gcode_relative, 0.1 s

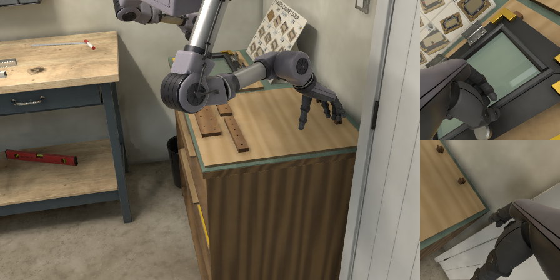R 257 -318 172, -1 -10 -100, 100 5 -2, 96, tips 15 -12 123, 26 105 124, 5 106 125, -16 106 122, -40 102 103. L 318 517 51, -27 9 -96, -90 32 29, 12, tips 15 -33 124, 22 -60 125, 5 -60 125, -11 -40 65, -27 -38 58. Base. Camera -613 -1240 843, 42 76 -51, 86 -50 -4

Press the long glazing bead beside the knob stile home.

T2 G91 G1 X0.0 Y0.0 Z0.0 A0.0 B0.0 C0.0 S17.7
